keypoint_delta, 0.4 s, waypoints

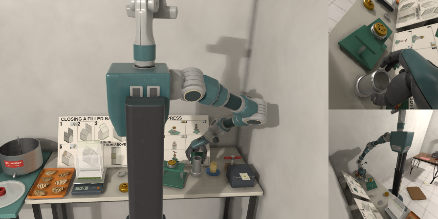R 192 823 1298, 1 100 1, -100 1 10, 60, tips 15 9 124, 24 84 125, 6 84 126, -10 40 66, -21 39 60. Base. Camera 1688, 1 38 93, 100 -2 0

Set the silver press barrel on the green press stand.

R500507500496499501505500500t500500500i500500500m500500500r500500500l500500500 B501500500
